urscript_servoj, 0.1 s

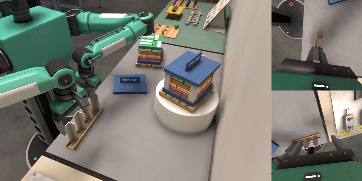R joints 113 47 -101 116 -74 88 -115, 501 -194 225, 0 0 -100, 4 -100 0, 103. L joints 96 21 -94 125 94 -85 25, 379 8 133, 0 0 -100, 98 18 -1, 17. Torso joints 591. Base. Camera 935 -477 778, -40 64 -66, 85 53 0
servoj([1.9721, 0.8154, -1.7661, 2.0282, -1.2900, 1.5419, -1.9994]) # right
rq_move(15) # right
servoj([1.6766, 0.3582, -1.6324, 2.1888, 1.6380, -1.4906, 0.4357]) # left
rq_move(215) # left
set_torso([0.591])
set_base([0.000, 0.000, 0.0000])

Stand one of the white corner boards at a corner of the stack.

servoj([1.6771, 0.3588, -1.6319, 2.1874, 1.6399, -1.4914, 0.4336]) # left
rq_move(254) # left
set_base([0.000, 0.000, -0.0004])
